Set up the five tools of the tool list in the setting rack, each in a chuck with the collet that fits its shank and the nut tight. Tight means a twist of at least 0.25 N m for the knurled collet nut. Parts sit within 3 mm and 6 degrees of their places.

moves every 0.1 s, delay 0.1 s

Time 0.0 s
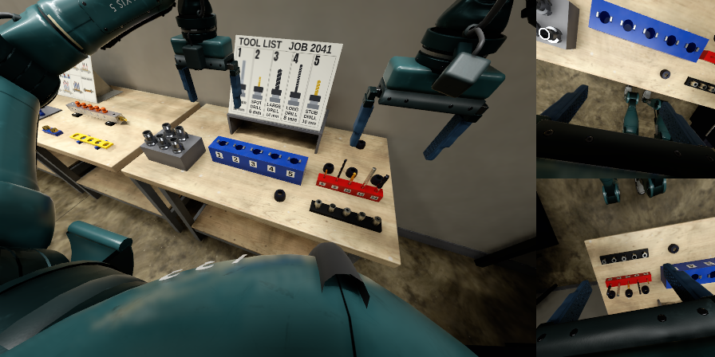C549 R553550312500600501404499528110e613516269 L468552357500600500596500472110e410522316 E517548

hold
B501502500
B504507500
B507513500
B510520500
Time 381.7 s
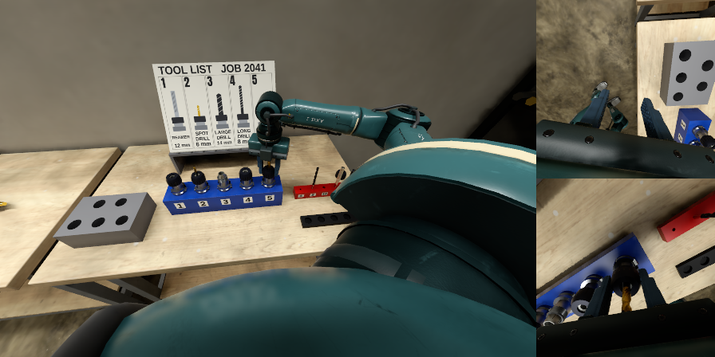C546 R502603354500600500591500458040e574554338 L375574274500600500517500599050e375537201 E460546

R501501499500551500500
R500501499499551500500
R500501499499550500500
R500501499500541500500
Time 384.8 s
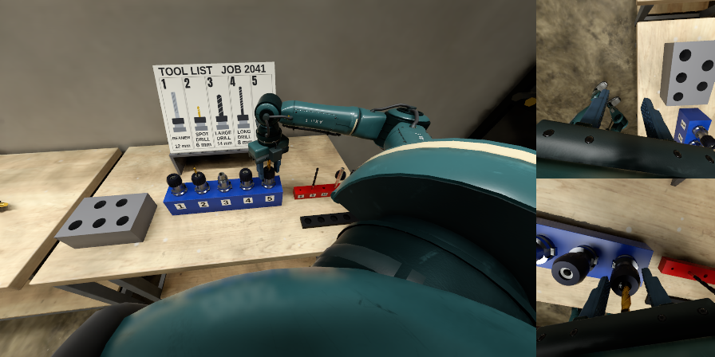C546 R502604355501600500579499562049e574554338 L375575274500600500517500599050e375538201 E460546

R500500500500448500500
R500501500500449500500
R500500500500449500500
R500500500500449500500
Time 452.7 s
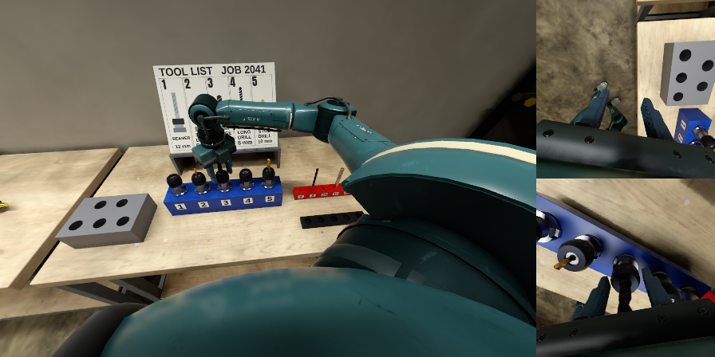C546 R464603352501600500553499585049e538551346 L375576274500600500517500599050e375542202 E460546

R500500500500449500500
R500501500500448500500
R500500500500449500500
R500500500500449500500
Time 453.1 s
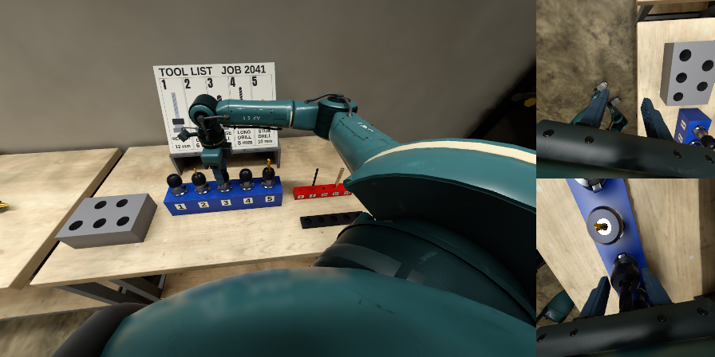C546 R463603352500600501479499598049e539550346 L375576274500600500517500599050e375542202 E460546

R500500500500449500500
R500500500500449500500
R500500500500449500500
R500500500500449500500
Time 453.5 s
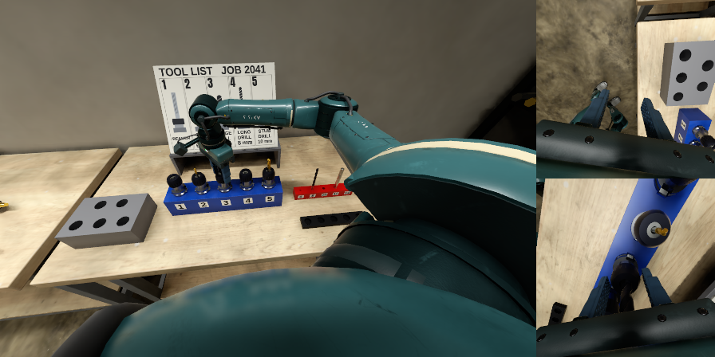C546 R462603351500600501417499556049e539549346 L375576274500600500517500599050e375542202 E460546

R501500500500449499500
R500500500500449499500
R500500500500449500500
R500500500500449500500
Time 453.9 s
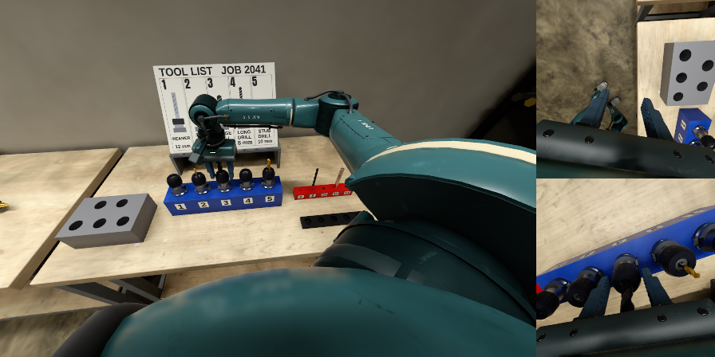C546 R462603350500600501401500483049e539549346 L375576274500600500517500599050e375542202 E460546

R500500500500449500500e500494500
R500500500500449500500
R500500500500450500500
R500500500500459500500
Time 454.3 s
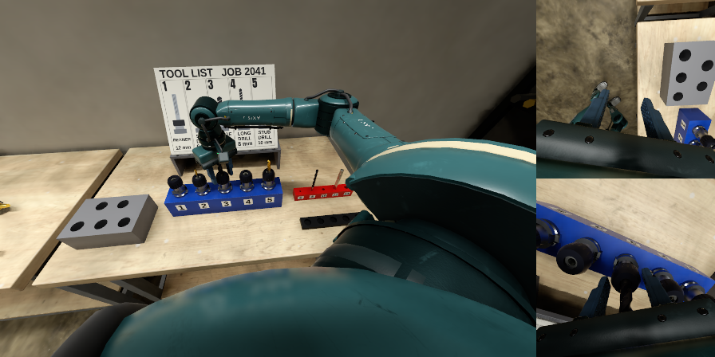C546 R465607350499600500440500420049e541551348 L377580274500600500516500599050e378545202 E460546

R500499500500470500500
R500500500500485500500
R500500500500495500500
hold
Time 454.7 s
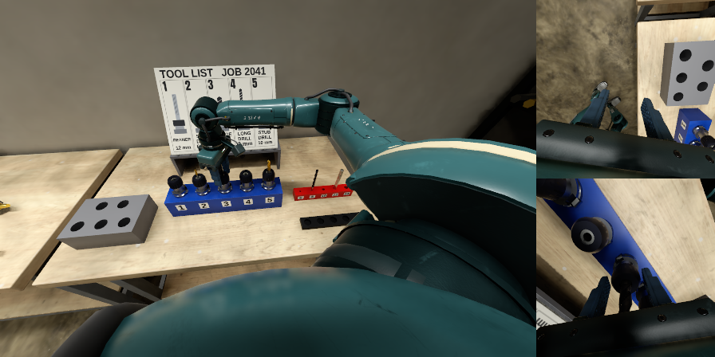C546 R465607350499600500474500404049e541551348 L377580274500600500516500599050e378545202 E460546

R500500500500500500495
hold
R500500500500500500495
hold
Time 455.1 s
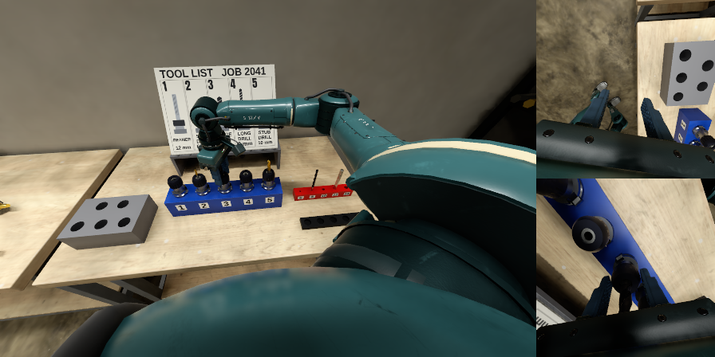C546 R465607350499600500474500403041e541551348 L377580274500600500516500599050e378545202 E460546

R500500500500501500495
hold
R500500500500500500495
hold
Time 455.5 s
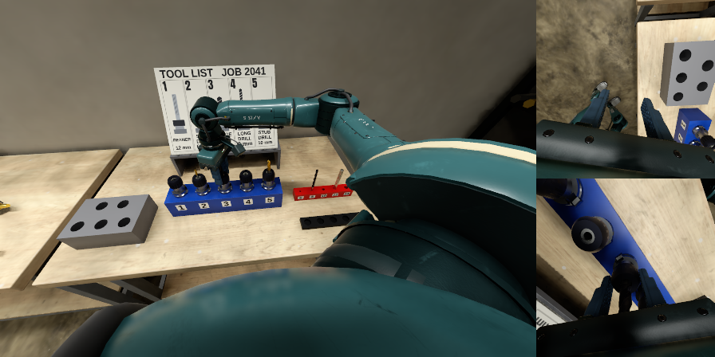C546 R465607350499600500474500404040e541551348 L377580274500600500516500599050e378545202 E460546

hold
R500500500500510500500
R500500500500523500500
R500500500500536500500
R500500500500546500500
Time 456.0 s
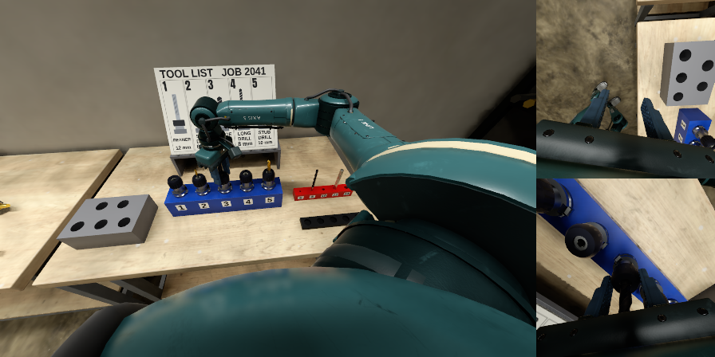C546 R465607350499600500445500416040e541551348 L377580274500600500516500599050e378545202 E460546

R500500500500550500500
R500500500500551500500
R500500500500552500500
R500500500500551500500
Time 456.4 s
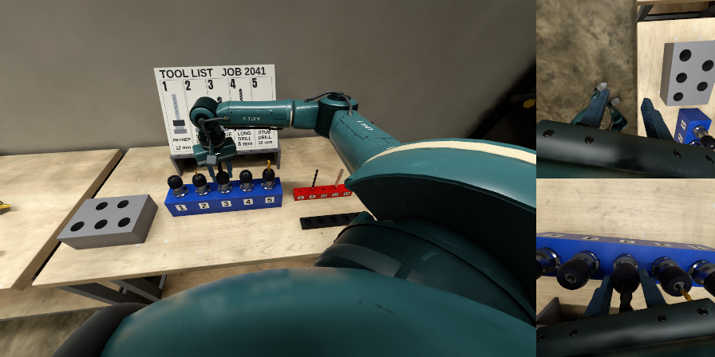C546 R464607351499600501403500477040e541552347 L377580274500600500516500599050e378545202 E460546

R500500500500551500500
R500500500500552500500e500499501
R500500501500552500500
R500500501500551500500
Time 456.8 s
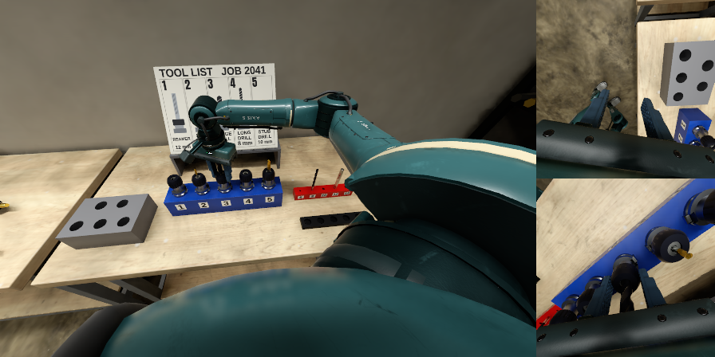C546 R464606352500600501414500551040e540552348 L377579274500600500516500599050e378545203 E460546

R501500500500551500500
R501500500500552500500
R500500500500552500500
R500501500500551500500
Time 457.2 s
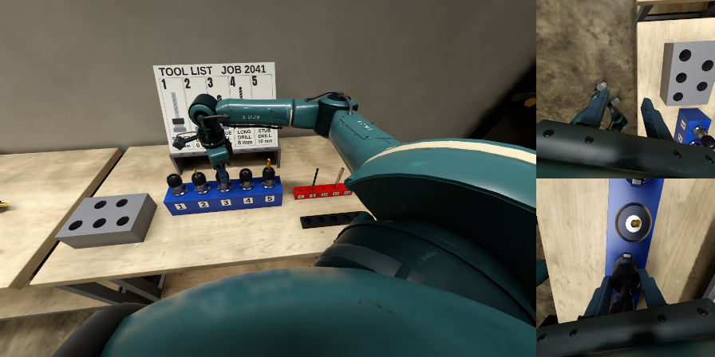C546 R463603352501600501474500597040e538550346 L375575274500600500517500599050e375542202 E460546

R500501500500551500500
R501500500500551500500
R501500500500551500500
R501500500500551500500
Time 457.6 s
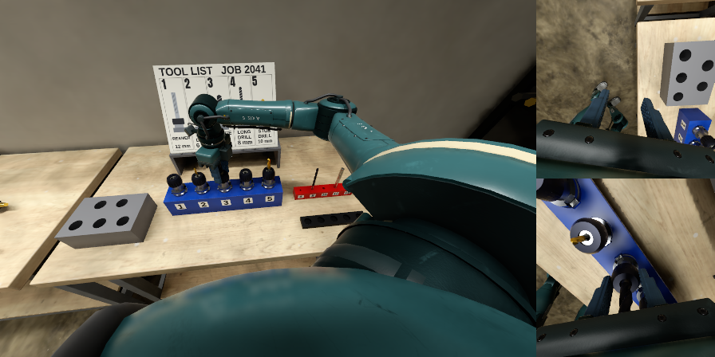C546 R464603352501600500547500588040e538551346 L375576274500600500517500599050e375542202 E460546

R500500500500552500500
R500500500500552500500
R500500500500551500500
R500500500500551500500
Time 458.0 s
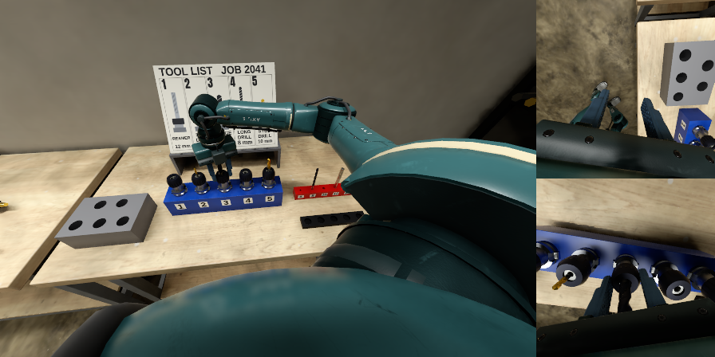C546 R465603351501600499592500539040e538553346 L375576274500600500517500599050e375542202 E460546

R500500500500551500500
R500500500500552500500
R500500500500551500500
R500500500500551500500e500500499
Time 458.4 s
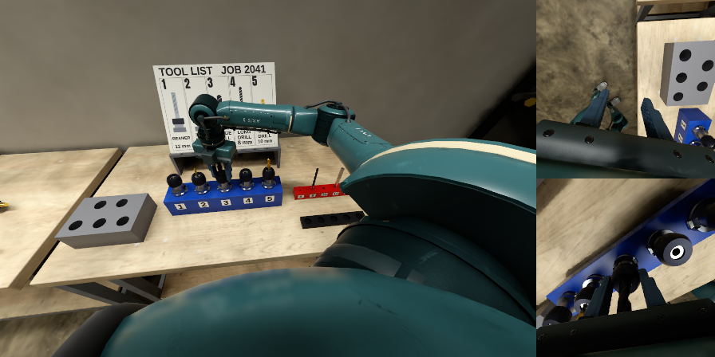C546 R465603350500600499590500456040e538555345 L375576274500600500517500599050e375542202 E460546

R500500500500552500500
R500500500500550500500
R500501500500541500500
R500500500500529500500
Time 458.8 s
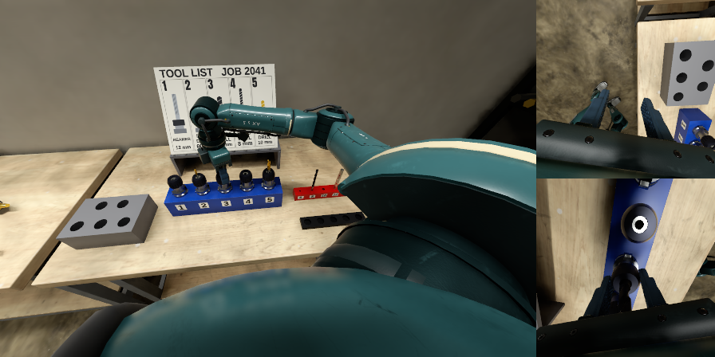C546 R466607350499600499540500408040e540560346 L377579274500600500516500599050e378545202 E460546

R500500500500515500500
hold
R500500500500501500500
hold
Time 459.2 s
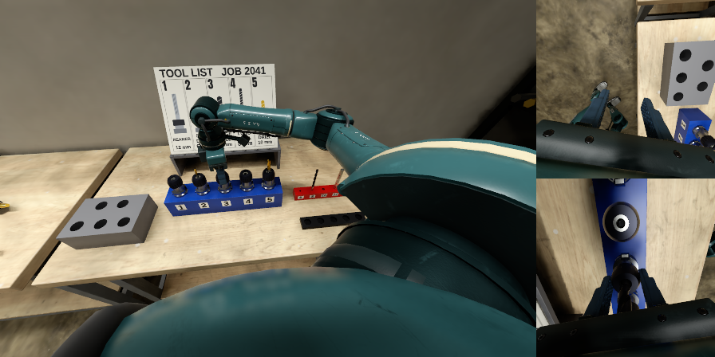C546 R466607350499600499527500404040e540560346 L377579274500600500516500599050e378545202 E460546

hold
R500500500500500500514
R500500500500500500509
hold
hold
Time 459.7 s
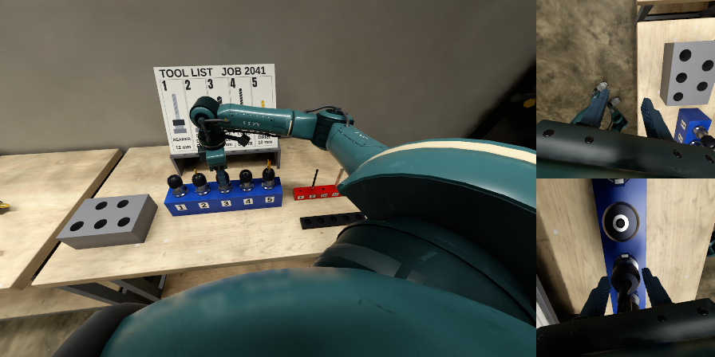C546 R466607350499600499527500404049e540560346 L377579274500600500516500599050e378545202 E460546

R500500500500498500500
R500499500500489500500
R500499500500477500500
R500500501500462500500
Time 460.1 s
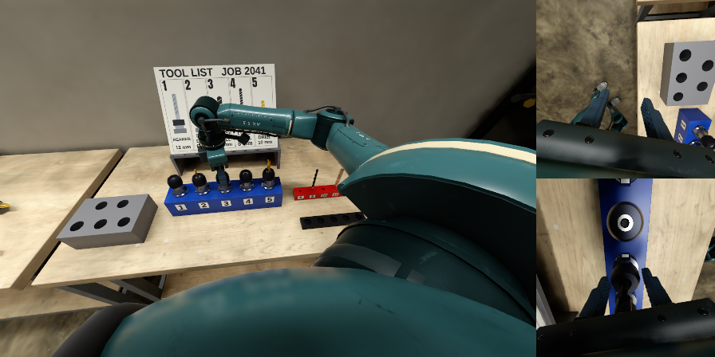C546 R466606350499600499543500410049e540559346 L377579274500600500516500599050e378545202 E460546

R500500500500451500500
R500500500500446500500
R500500500500445500500
R500500500500445500500
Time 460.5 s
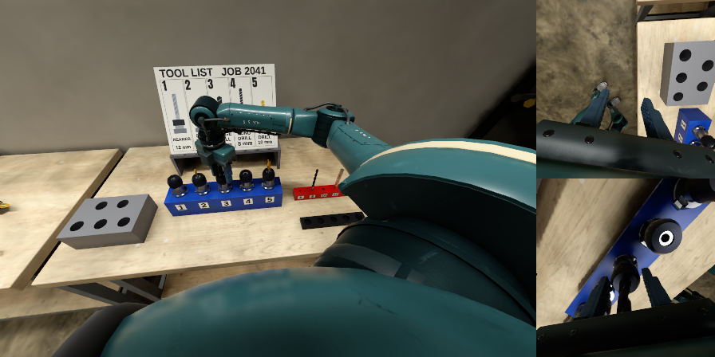C546 R467606351500600499594500466049e540558346 L377579274500600500516500599050e378545202 E460546

R500500500500445500500
R500500500500445500500
R500500500500446500500
R500500500500446500500
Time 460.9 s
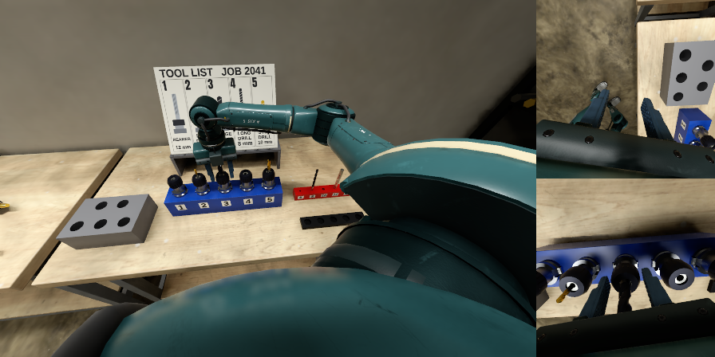C546 R467606352501600499589499545049e540556347 L377579274500600500516500599050e378545202 E460546

R500500500500445500500
R500500500500445501500
R500500500500445501500
R500500500500446500500
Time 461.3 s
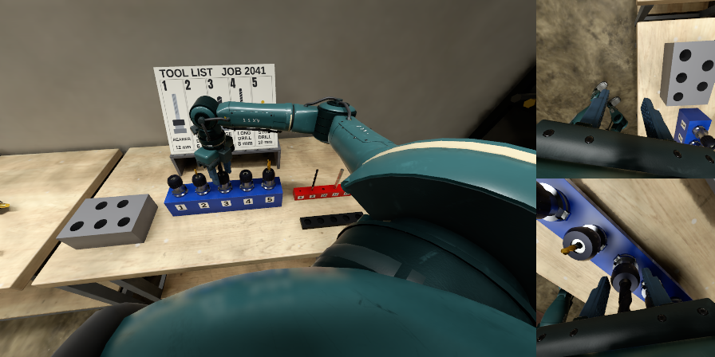C546 R466606353500600500528500596049e541555347 L377579274500600500516500599050e378545202 E460546

R500500500500445500500
R500500500500445500500
R500500500500445500500
R500500500500445500500
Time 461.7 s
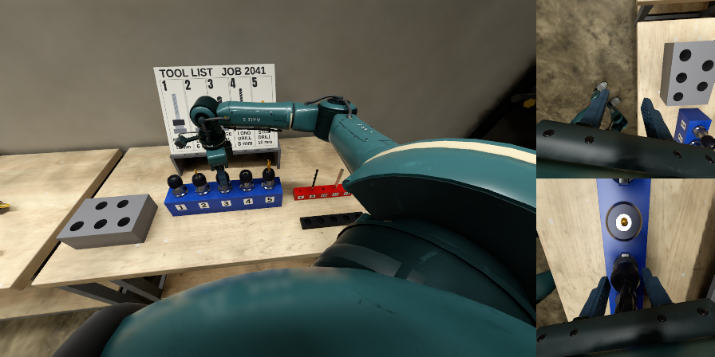C546 R465606353500600501449500586049e541554347 L377579274500600500516500599050e378545202 E460546

R500500500500445500500
R500500500500445500500
R500500500500445500500
R500500500500445500500e500494501
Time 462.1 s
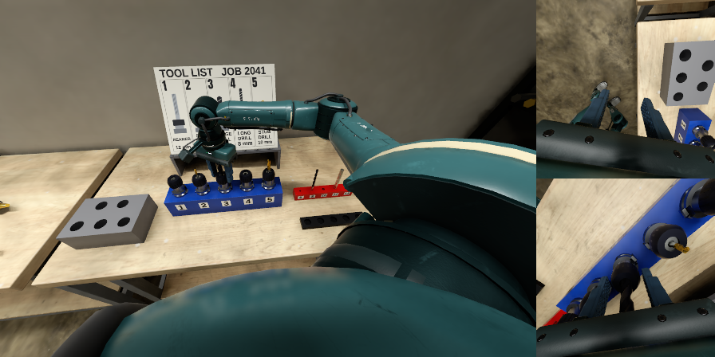C546 R464606351500600501402500521049e541553347 L377579274500600500516500599050e378545202 E460546

R500500500500445500500
R500500500500445500500
R500500500500445500500
R500500500500446500500
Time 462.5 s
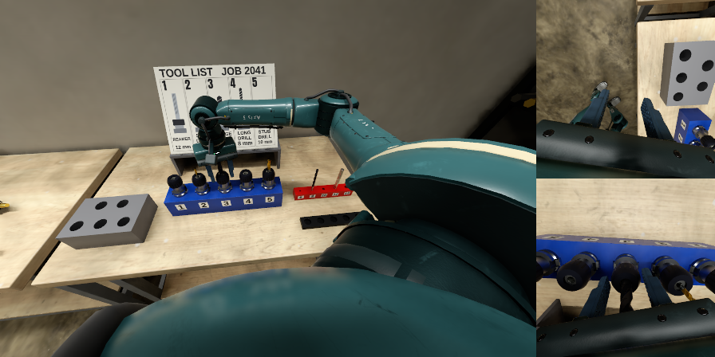C546 R464606350499600500418499443049e541551348 L377579274500600500516500599050e378545202 E460546

R500500500500448500500
R500500500500456500500
R500500500500468500500
R500500500500483500500
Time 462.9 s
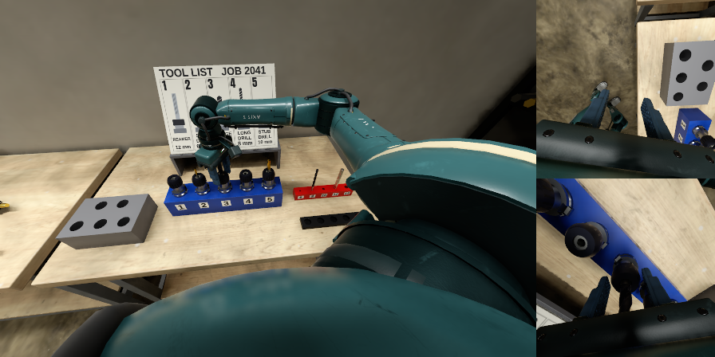C546 R465606350499600500468499405049e541550348 L377579274500600500516500599050e378545202 E460546

hold
hold
R500500500500500500460
R500500500500500500460
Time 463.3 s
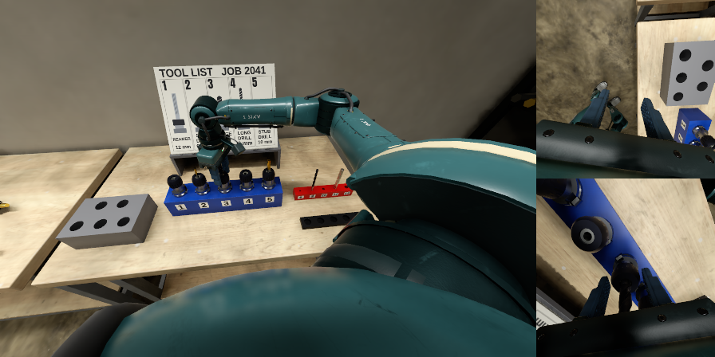C546 R465606350499600500473499404047e541550348 L377579274500600500516500599050e378545202 E460546

R500500500500500500460
R500500500500500500490
R500500500500500500490
R500500500500500500490
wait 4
R500500500500512500500
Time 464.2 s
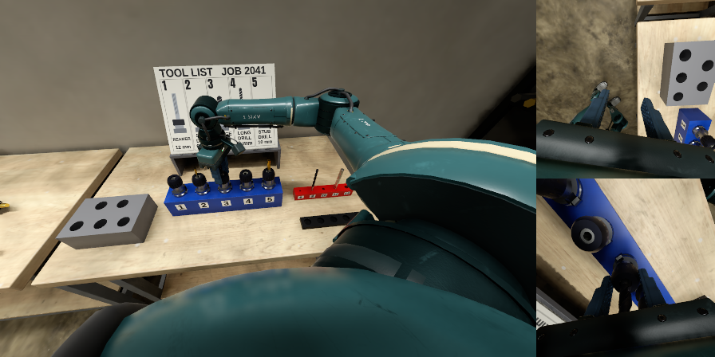C546 R465606350499600500473499404040e541550348 L377579274500600500516500599050e378545202 E460546

R501500501500525500500
R501500501500539500500
R500500500500549499500
R500500500500554499500
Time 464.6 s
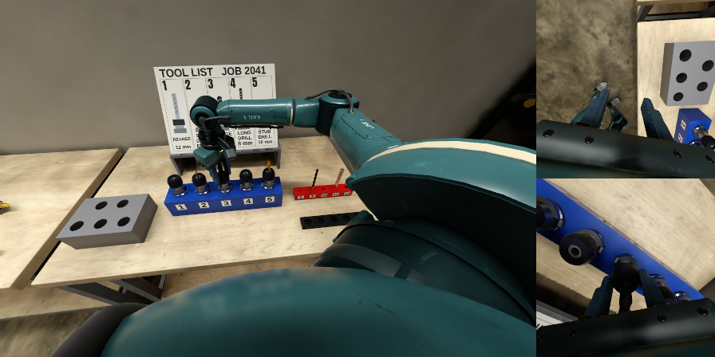C546 R465606350499600500428499431040e541551348 L377579274500600500516500599050e379545202 E460546

R500500500500555500500
R500500500500555500500e501499500
R500500500500555500500
R500500500500555500500
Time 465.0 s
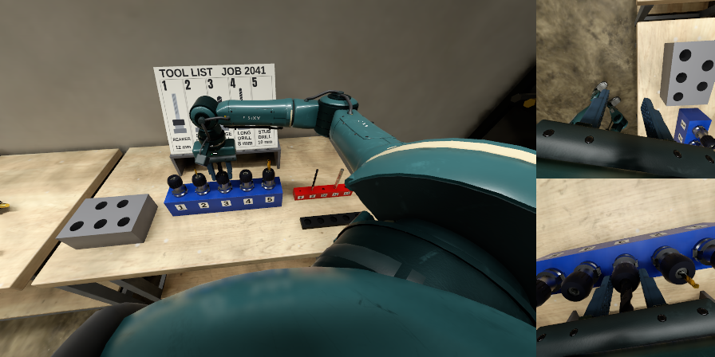C546 R464606351499600501400499505040e541552348 L377579274500600500516500599050e378545202 E460546

R500500500500555500500
R501500500500555500500
R501500500500555500500
R500500500500555500500
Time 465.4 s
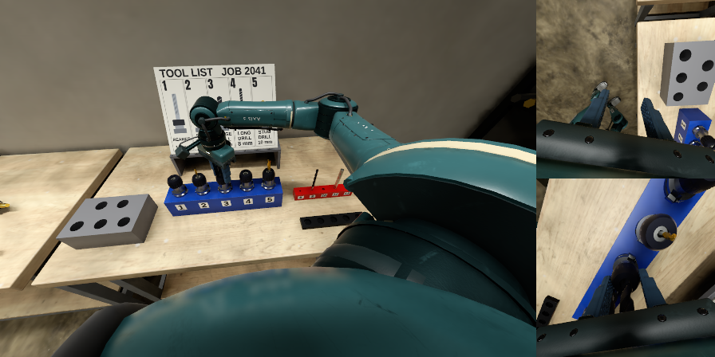C546 R464607352500600501436499577040e541553347 L377579274500600500516500599050e378545202 E460546

R500500500500555500500
R500500500500555500500
R501500500500555500500
R501500500500555500500
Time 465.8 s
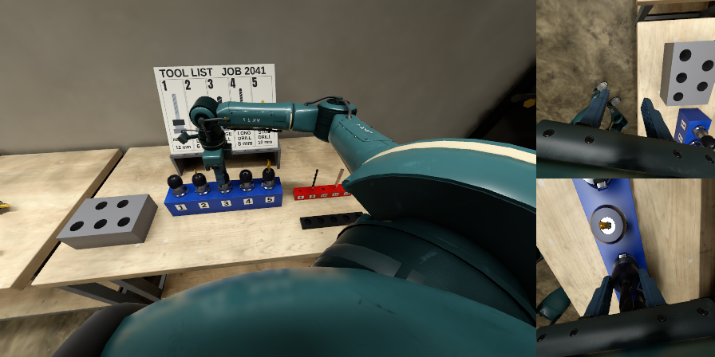C546 R466607353501600501512499599040e541555347 L377579274500600500516500599050e378545202 E460546

R501500500500555500500e500500500
R501500500500555500500
R501500500500553500500
R501500500500544500500
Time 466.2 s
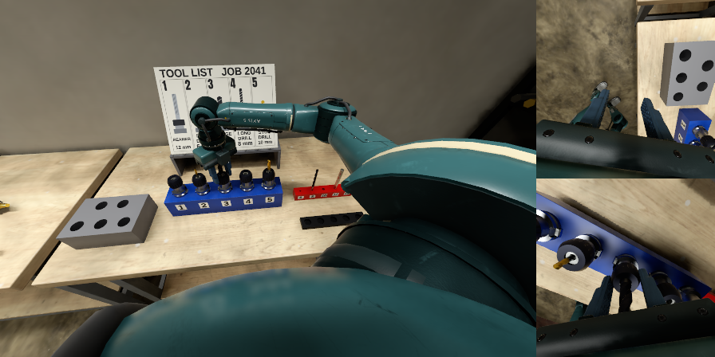C546 R467607352500600500580500560040e541556347 L377579274500600500516500599050e379545202 E460546

R500500500500532500500
R500500500500522500500
R500501500500517500500
R500501500500514500500
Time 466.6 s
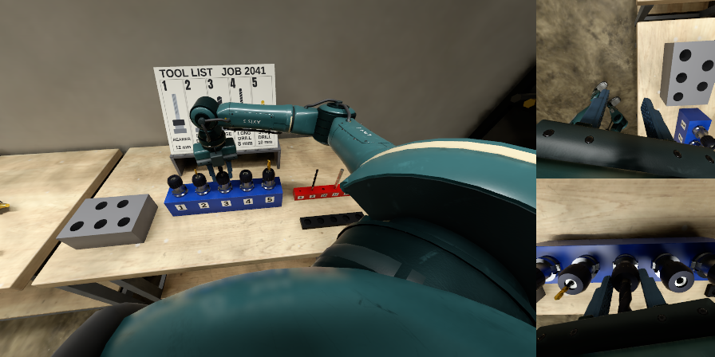C546 R467607352500600500597500526040e541557347 L377579274500600500516500599050e378545202 E460546

R500501500500513500500
R500501500500513500500
R500501500500513500500
R500501500500513500500
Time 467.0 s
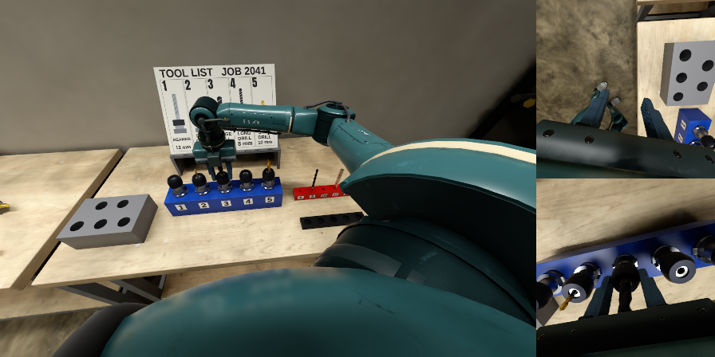C546 R467607351501600500600499507040e540557347 L377579274500600500516500599050e378545202 E460546

R500501501500514500500
R501501501500514500500
R501501501500513500500
R501500501500513500500
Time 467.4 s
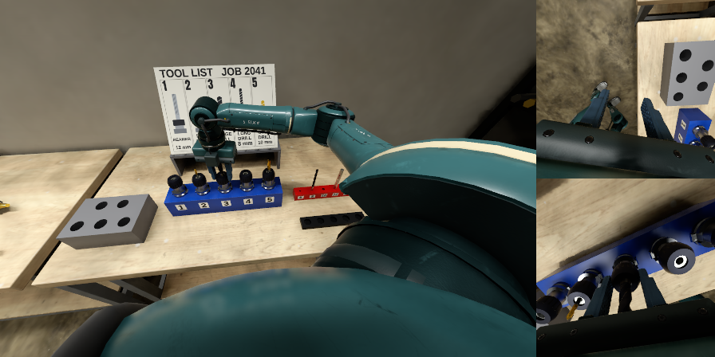C546 R467607351500600500599499488040e540558347 L377579274500600500516500599050e378545202 E460546

R500500501500514500500
R500500501500514500500
R500501501500513500500
R500501501500513500500
